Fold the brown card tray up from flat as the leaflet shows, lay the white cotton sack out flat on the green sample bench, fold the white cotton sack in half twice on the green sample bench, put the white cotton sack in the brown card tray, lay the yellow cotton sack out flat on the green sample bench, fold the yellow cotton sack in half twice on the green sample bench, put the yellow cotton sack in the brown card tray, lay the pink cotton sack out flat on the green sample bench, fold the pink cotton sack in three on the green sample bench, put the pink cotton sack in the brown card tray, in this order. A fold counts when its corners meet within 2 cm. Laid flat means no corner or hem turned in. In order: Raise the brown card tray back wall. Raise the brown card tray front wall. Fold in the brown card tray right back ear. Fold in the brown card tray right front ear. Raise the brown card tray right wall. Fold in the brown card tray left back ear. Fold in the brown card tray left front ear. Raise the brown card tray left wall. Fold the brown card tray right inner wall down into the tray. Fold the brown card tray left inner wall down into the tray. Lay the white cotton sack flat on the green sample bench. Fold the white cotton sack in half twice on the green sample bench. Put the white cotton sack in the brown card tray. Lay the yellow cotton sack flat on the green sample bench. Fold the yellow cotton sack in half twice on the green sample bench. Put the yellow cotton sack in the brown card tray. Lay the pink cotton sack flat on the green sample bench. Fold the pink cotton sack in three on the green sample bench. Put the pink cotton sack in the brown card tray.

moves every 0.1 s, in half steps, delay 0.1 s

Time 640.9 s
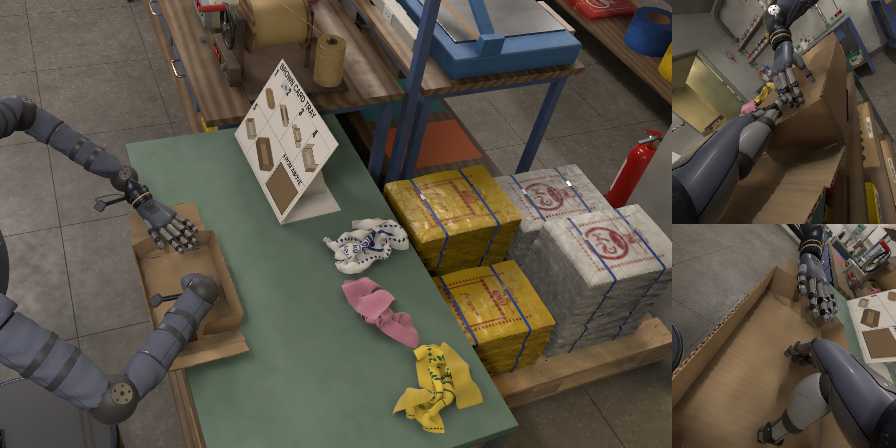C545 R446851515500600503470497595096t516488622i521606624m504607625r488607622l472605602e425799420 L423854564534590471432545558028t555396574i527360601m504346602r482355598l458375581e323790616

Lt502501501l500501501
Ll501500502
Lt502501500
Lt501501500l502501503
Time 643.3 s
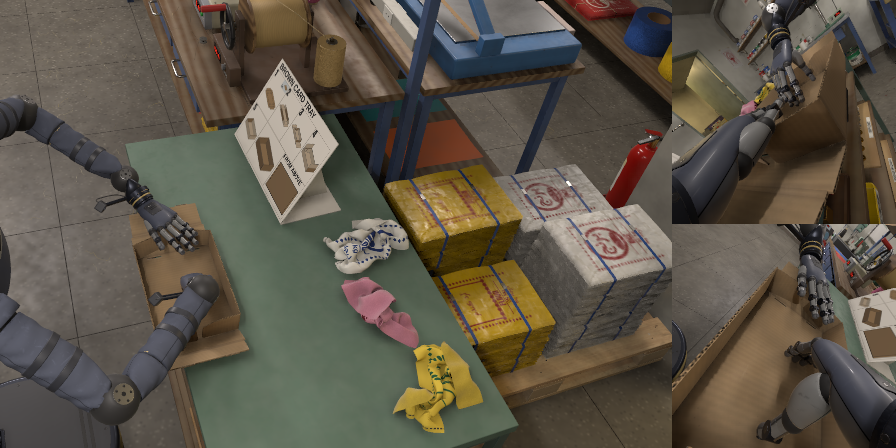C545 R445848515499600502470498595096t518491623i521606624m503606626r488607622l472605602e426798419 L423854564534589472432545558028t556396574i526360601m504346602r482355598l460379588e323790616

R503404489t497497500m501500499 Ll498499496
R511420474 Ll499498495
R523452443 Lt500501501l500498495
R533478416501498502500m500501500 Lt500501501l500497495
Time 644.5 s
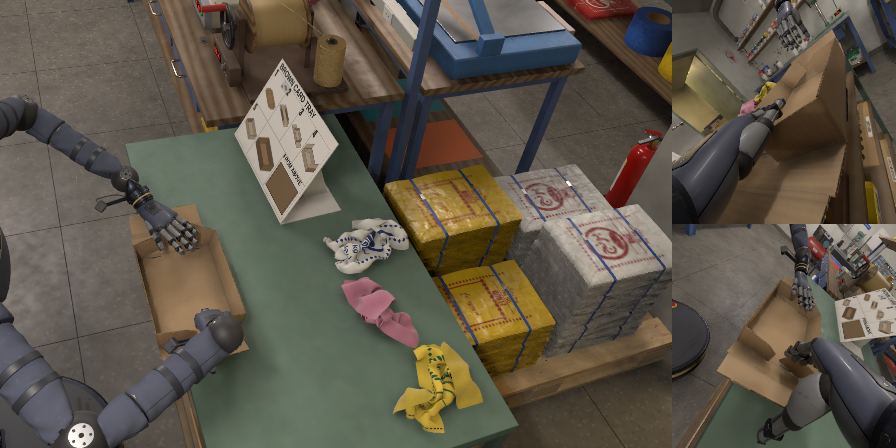C545 R463825467498600503467497594096t515488623i521606624m504607625r488607622l472605602e420781390 L423854564534590472431544558029t557396574i526359601m504346602r482355598l460377585e323790616

R534510408 Ll499500500
R529528420
R524554441498498501500 Ll500500499
R516576461 Lt499500501l500500499
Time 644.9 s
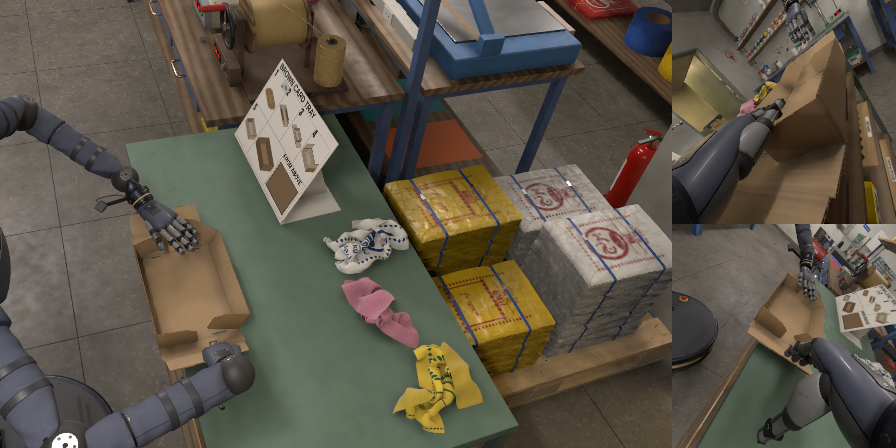C545 R469829448498600503466496594096t515488623i521606624m504607625r488607622l472605602e416778384 L423854564534590472431544558028t556396574i526359601m504346602r482355598l460377585e323790616

R507578483 Ll501500500
R502570499497500499500e501518511
R497552511 Lt501501500l500500501
R492532520 Lt501500500
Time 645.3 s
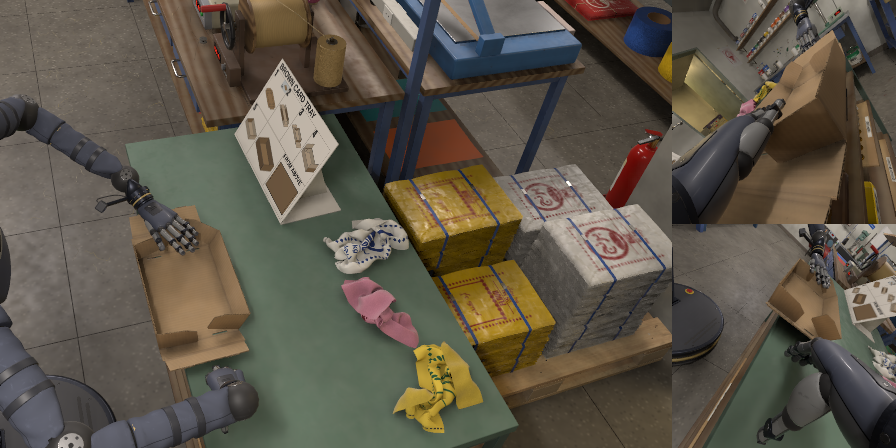C545 R471844445498600502465497594096t515488623i521606624m504607625r488607622l472605602e416783386 L423854564533590472431544558029t556396575i526359601m504346602r482355598l460377585e323790616

R489506526505500502500 Lt499500500
R487480531511500503500 Ll500499499
R486466534513502504500 Ll500499498
R484464535514500506500 L500506500
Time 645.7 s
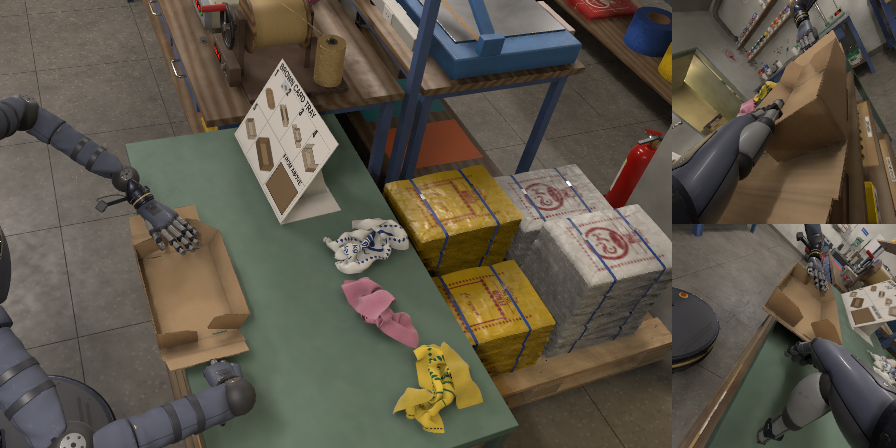C545 R468844451496600507465492593096t515488623i521606624m504606625r488607622l472605602e416785387 L423854564533590472431544558028t554396574i526359601m504346602r482355598l460376585e324790616

R485464537513500504500 L500508500t499500501
R484464539511500503500 L499512498l500499499
R484464539 L499514498t500500501
R485464541 L499516498t502501500
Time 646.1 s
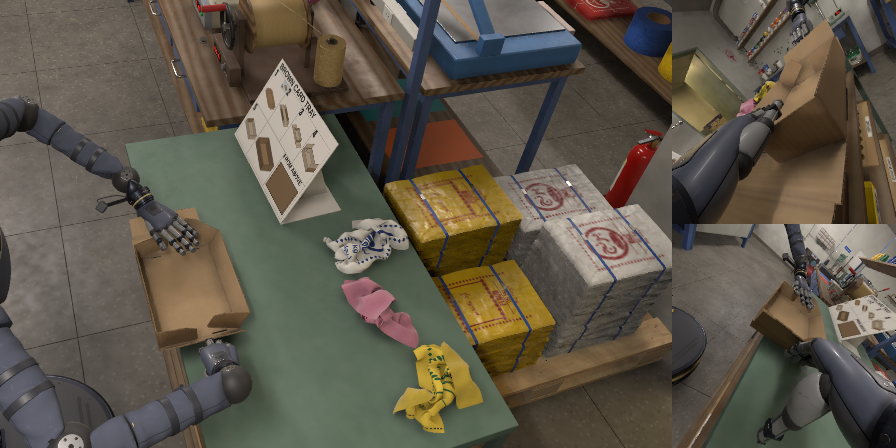C545 R465836459493598516466483592096t515488623i521606624m504606625r488607622l472605602e416784386 L423855564533590471431544558028t553395575i526359600m504346602r482355598l460377586e324790616

R483466542m501500500 L500516496t503501500l499499498
R483470542 L500516496t503502500
R487478536 L499518494t504502501
R491484527 L499520494t504502501l500499499
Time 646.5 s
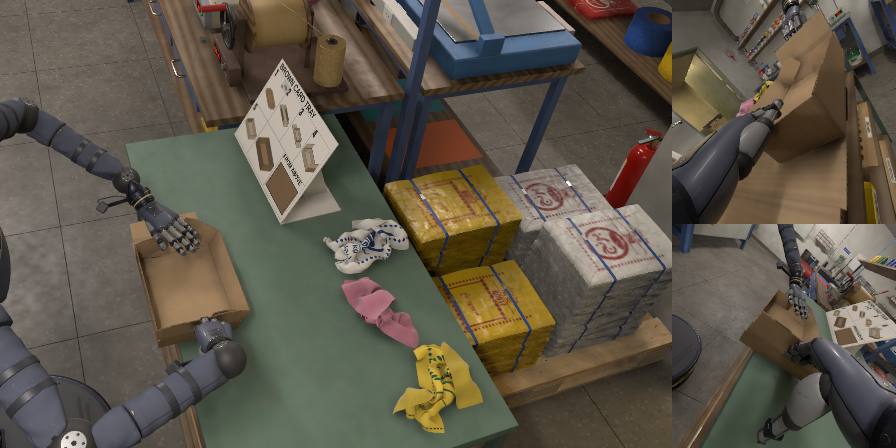C545 R461829468493599516466483592096t515488623i521606624m504605626r488607622l472605602e417784388 L423856564533590471431544557027t553395574i526359600m504346602r482355598l460378586e324791615

Lt503502501
Rm500502499 Lt503502501
R502500499 Ll500498498
Rm499503499 Lt503502501
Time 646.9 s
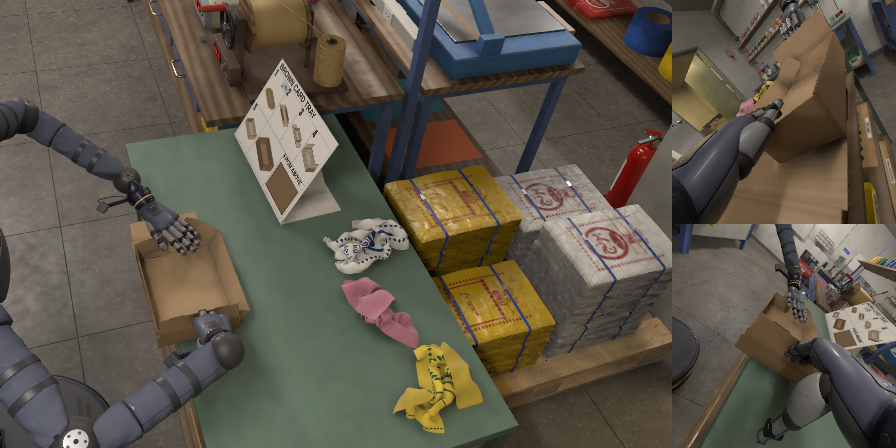C545 R460827471493599516466483592096t515488623i521606624m505605625r488607622l472605602e418784389 L423856564533590470431545557028t554395574i526359600m504346602r482355598l460377585e324792615

R501500502m499503500 Lt503502502
hold
hold
Lt503502502
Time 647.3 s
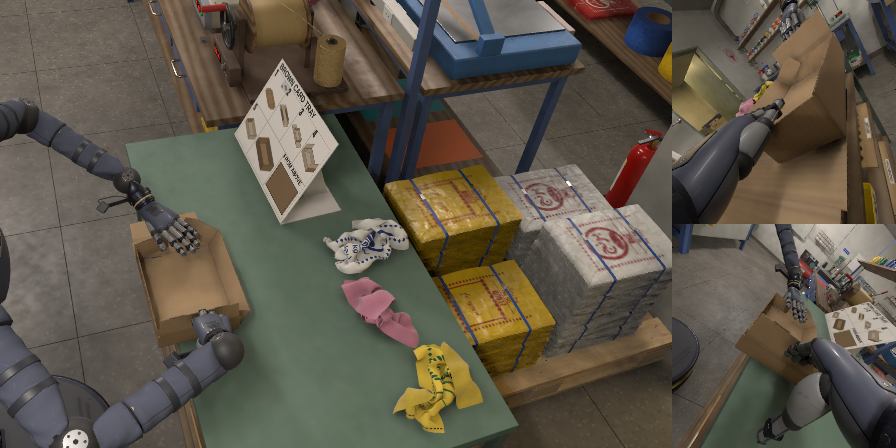C545 R460827471493598516466483592096t515488623i521606624m504606625r488607622l472605602e418784389 L423856564533590470431544557028t556396574i526359600m504346602r482355598l460376585e324792615

hold
Lt503503501
Lt501502501
Lt503502501
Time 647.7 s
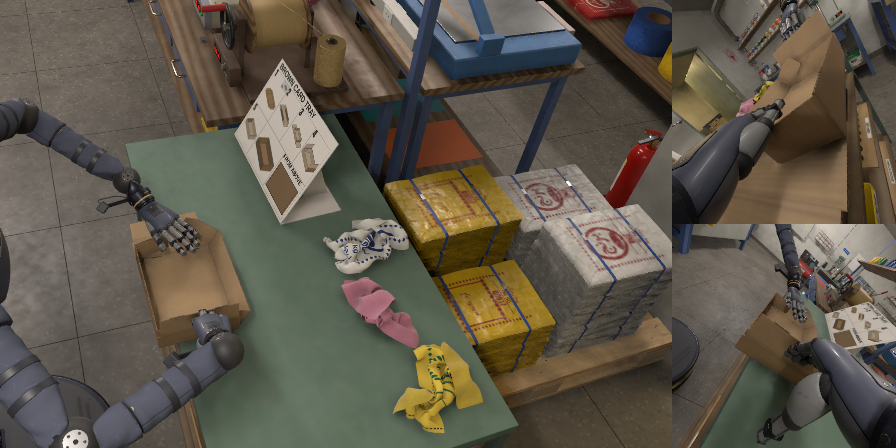C545 R460827471493598516466483592096t515488623i521606624m504607626r488607622l472605602e418784389 L424856564533590470431545557029t555396574i526359600m504346602r482355598l460376585e324792615

Rm501502499 Lt505503501
Lt506503501
Lt504502501i500500499
Lt505503502
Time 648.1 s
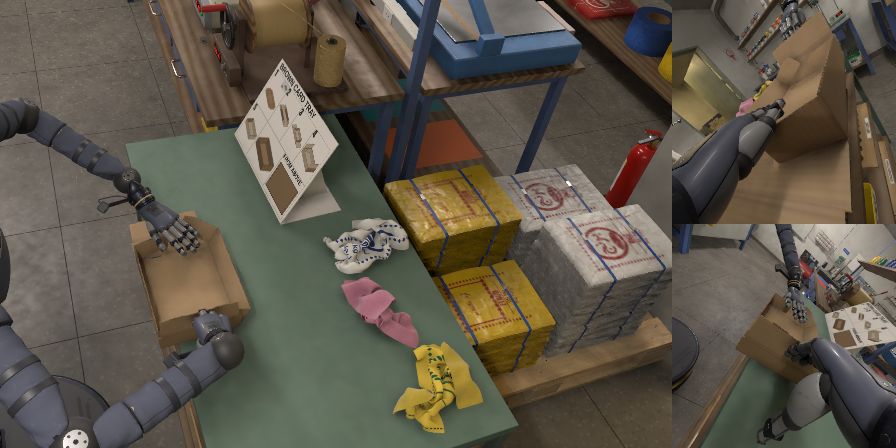C545 R460827471493598516466483592096t515487623i521606624m504607625r488607622l472605602e418784389 L423856564533590470431544557029t557397574i526359600m504346602r482355598l460376585e324791615

Rm500501500 Li500500499
Lt500501502i501496495
Lt500501501
Lt500501501
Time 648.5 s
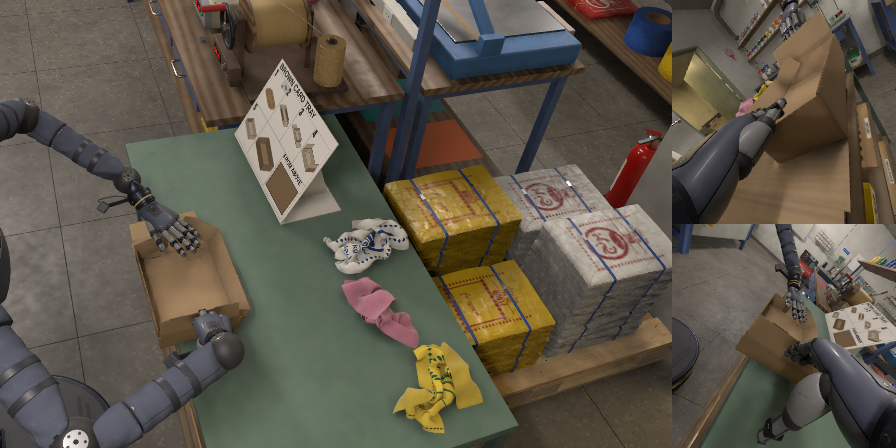C545 R460827471493598516466483592096t515487623i521606624m504607625r488607622l472605602e418784389 L423856564532590470431544557029t557397574i526361602m504346602r482355598l460376585e324791615

Lt499501501i500496495
Lt502502501
hold
Rm499501500 Lt505502501
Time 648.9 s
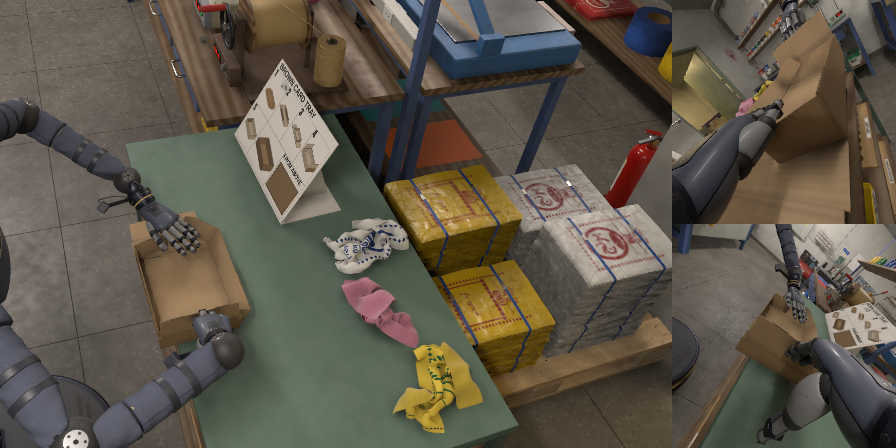C545 R460827471493598516466483592096t515487623i521606624m504607625r488607622l472605602e418784389 L423856564532590470431544557028t554396574i526359601m504346602r482355598l460376585e324791615

hold
Lt503502501
Lt499501501
hold
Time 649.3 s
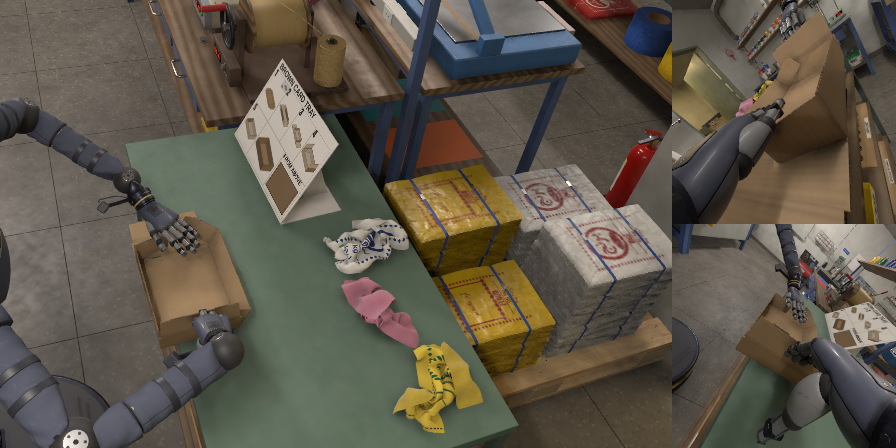C545 R460827471493598516466483592096t515487623i521606624m503606625r488607622l472605602e418784389 L423856564532590470431544557029t555396574i526359600m504346602r482355598l460376585e324791615

R504502498 Lt500501502
R507508492 Lt502501502
R511514481m501501499 Lt501501502
R514520470e495494491 L498516496t499500501
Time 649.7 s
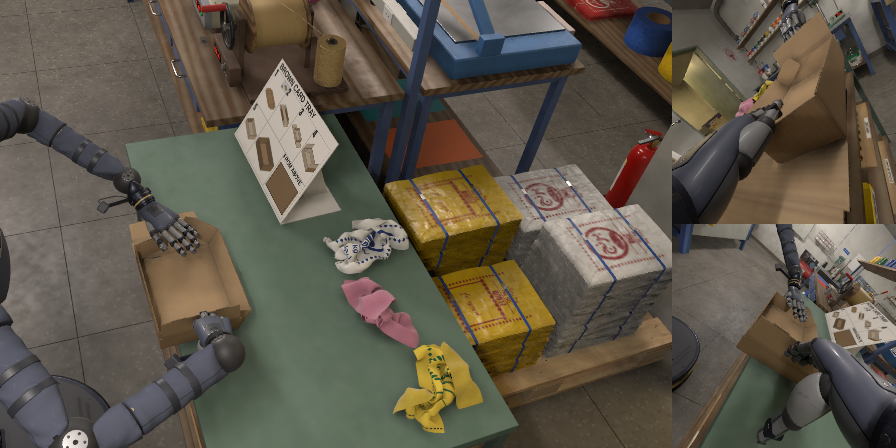C545 R461828469493598516466483592096t515487623i521606624m503607625r488607622l472605602e418784388 L423856564532590470431544557028t553395574i526359600m504346602r482355598l460376585e324791615

R516526465 L498512496t498500501
R517530462 L498506496
R516532465 L499494498
R513528469497500499500 L499478498501500497500
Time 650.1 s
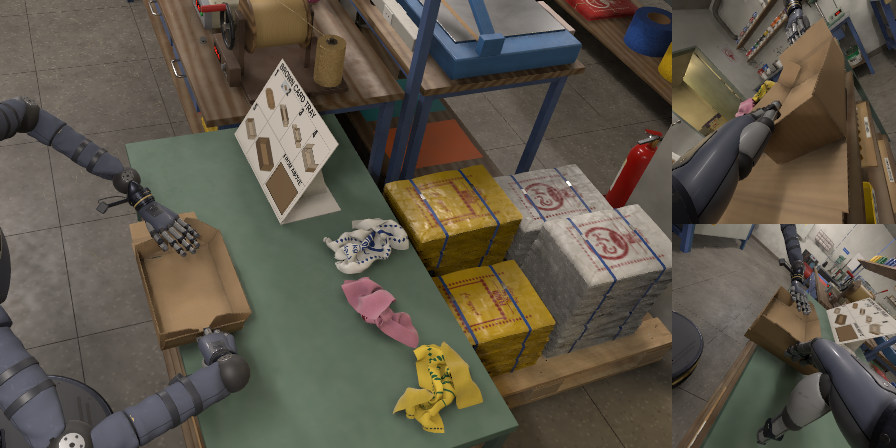C545 R464834461493598516466482592096t515487623i521606624m504607625r488607622l472605602e416784387 L423856563533590471431544558027t550395575i526359600m504346602r482355598l460376585e324791615

R511522472 L500464500498504496500
R510514475495500498500m500500501 L504454503497506495500
R508510480 L505454506496512493500t503500500e499486507
R505506488497500499500m500499500 L510466520494522492500t505501499
